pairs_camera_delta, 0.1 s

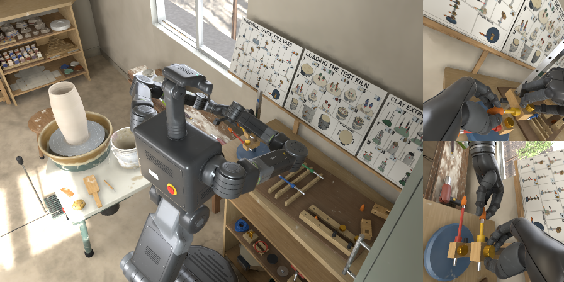R 175 -57 1738, 45 66 60, 0 -67 74, 18, tips 15 30 124, 24 64 125, 6 62 125, -10 42 56, -22 42 51. L 127 -87 1816, 49 80 -34, -85 35 -39, 8, tips 15 -35 125, 23 -59 125, 7 -57 126, -10 -43 56, -22 -41 51. Base. Camera 1315, 0 -74 -67

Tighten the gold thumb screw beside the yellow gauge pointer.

R: position x=+0 y=+0 z=-1 rotation rx=-0.1 ry=-1.1 rz=-1.0 grip=-15 thumb thumb_x=+1 thumb_y=+8 thumb_z=-2 index index_x=-1 index_y=-4 index_z=-1 middle middle_x=+0 middle_y=-3 middle_z=-1 ring ring_x=+0 ring_y=+0 ring_z=+0 little little_x=+0 little_y=+0 little_z=+0 | L: position x=+0 y=+0 z=+0 grip=-8 thumb thumb_x=+1 thumb_y=-9 thumb_z=-2 index index_x=-1 index_y=+4 index_z=-1 middle middle_x=+0 middle_y=+4 middle_z=-2 ring ring_x=+0 ring_y=+0 ring_z=+0 little little_x=+0 little_y=+0 little_z=+0 | base forward=+0 left=+0 turn_left=+0.0
